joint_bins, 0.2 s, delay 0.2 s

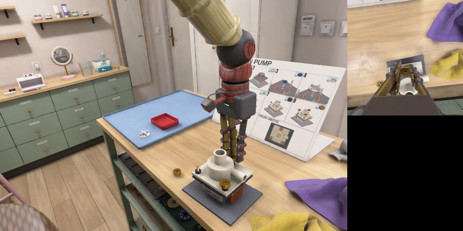R joints 7 20 31 84 0 43 1, 631 -71 102, 1 0 -100, -15 -99 0, 23. Torso joints 255. Camera 209 -385 466, 54 73 -42, 77 -63 -11

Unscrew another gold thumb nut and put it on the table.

128 128 128 128 128 128 105 72 128
